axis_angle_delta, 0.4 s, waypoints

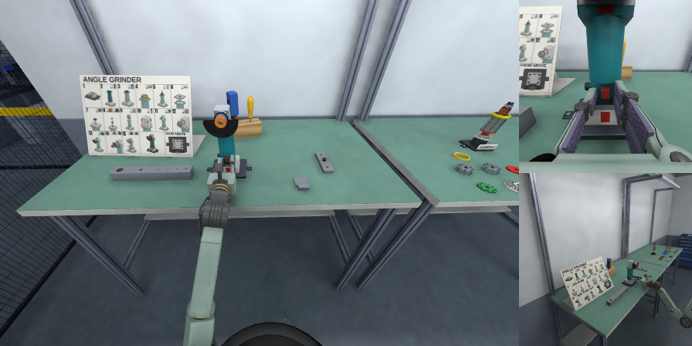R 790 219 70, 99 16 0, 16 -99 0, 27. Base. Head 9 39. Camera 241 13 481, 77 12 -63, 15 -99 0

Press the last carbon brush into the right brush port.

position: -0.5 -0.1 0.1; rotation: -0.31 0.86 0.41 0.2; gripper: 3.3
base: 0.0 0.0 0.0
